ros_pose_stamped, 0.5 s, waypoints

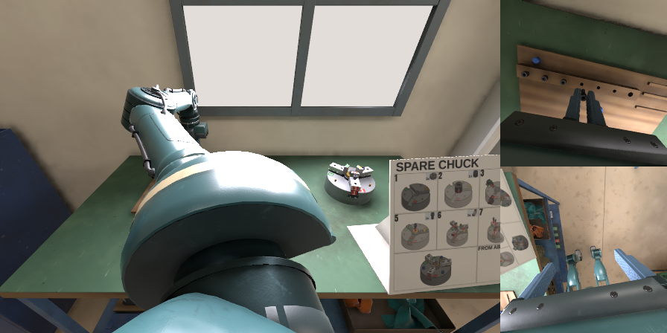R 475 -73 333, 0 0 -100, 0 -100 0, 110. L -43 802 95, 0 0 -100, 98 -21 0, 12. Base. Head 80 34. Camera 45 88 489, 15 82 -56, 98 -18 0
right_pose: {position: {x: 0.4747, y: -0.0734, z: 0.3325}, orientation: {x: -1.000, y: 0.000, z: 0.000, w: 0.000}}
right_gripper: {position: 0.1100}
left_pose: {position: {x: -0.0432, y: 0.8016, z: 0.0948}, orientation: {x: -0.777, y: -0.630, z: -0.002, w: 0.001}}
left_gripper: {position: 0.0121}
base: {forward: 0.0000, left: 0.0000, turn_left: 0.000}
head: {pan: 1.391, tilt: 0.590}

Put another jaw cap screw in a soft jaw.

right_pose: {position: {x: 0.4748, y: -0.0737, z: 0.3325}, orientation: {x: -1.000, y: 0.000, z: 0.000, w: 0.000}}
left_pose: {position: {x: 0.0738, y: 0.7607, z: 0.1301}, orientation: {x: -0.713, y: -0.701, z: -0.005, w: 0.001}}
left_gripper: {position: 0.0068}
base: {forward: 0.0001, left: -0.0001, turn_left: 0.000}
head: {pan: 1.389, tilt: 0.590}
